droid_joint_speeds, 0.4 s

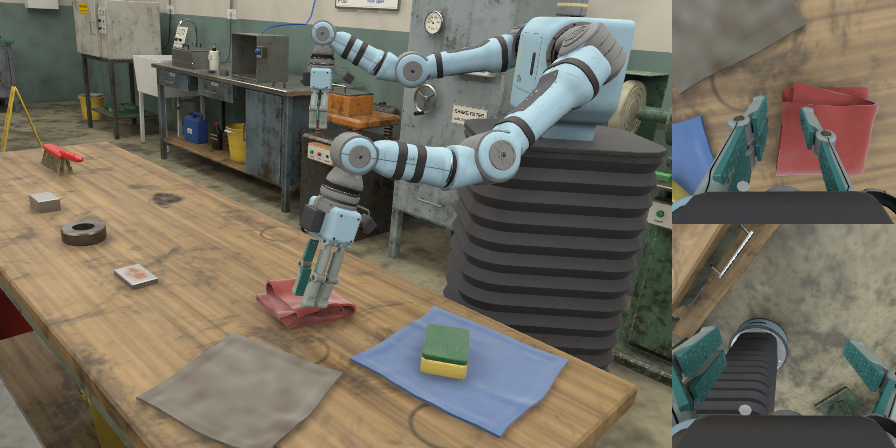R joints 70 0 45 0 -115 0, 553 -212 208, 0 0 -100, 0 -100 0, 120. L joints 43 30 53 16 -82 18, 518 479 64, 25 18 -95, 58 -81 0, 36. Torso joints 420. Camera 462 1321 484, 2 -94 -34, -100 -4 5

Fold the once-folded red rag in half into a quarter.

[0.00, 0.00, -0.01, 0.00, 0.00, 0.00, 0.00, 0.05, -0.01, -0.19, 0.03, 0.11, -0.05, 0.70, 0.000]
